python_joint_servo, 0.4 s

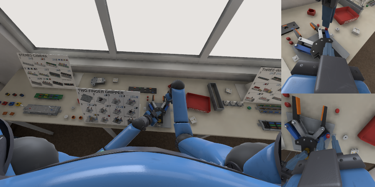R joints -1 10 92 0 -102 -21, 495 -209 96, 0 0 -100, 38 -93 0, 26. L joints -43 -10 94 15 -26 -18, 409 -127 91, 55 -66 -51, -77 -63 0, 0. Torso joints 776. Base. Camera 96 2 886, 52 1 -86, 2 -100 0
right.servo_j([-0.013, 0.170, 1.612, 0.004, -1.782, -0.374])
right.gripper.move(0.026)
left.servo_j([-0.751, -0.175, 1.637, 0.267, -0.446, -0.309])
left.gripper.move(0.000)
torso.move(0.776)
base.move(0.000, 0.000, 0.000)

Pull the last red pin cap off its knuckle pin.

right.servo_j([-0.013, 0.170, 1.595, 0.001, -1.763, -0.373])
left.servo_j([-0.750, -0.168, 1.618, 0.262, -0.458, -0.305])
